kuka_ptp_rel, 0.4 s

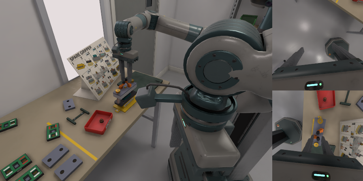R joints 103 31 -92 99 -78 93 14, 601 -127 169, 0 0 -100, 81 -58 0, 34. L joints -14 124 24 113 123 -83 32, 462 429 276, 0 0 -100, 0 -100 0, 128. Torso joints 605. Base. Camera 563 588 604, -2 -81 -59, -100 3 -1

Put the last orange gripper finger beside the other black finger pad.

R: PTP_REL {A1 0.86, A2 -0.12, A3 0.51, A4 -0.46, A5 0.87, A6 0.87, A7 -0.19}
